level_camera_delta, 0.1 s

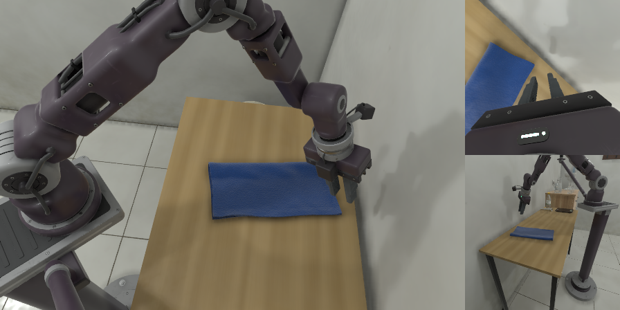R 254 597 318, 37 92 -13, 68 -37 -63, 27. Camera 1502, 3 83 56, 100 -3 0

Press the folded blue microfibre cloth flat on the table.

R479484501500500501500
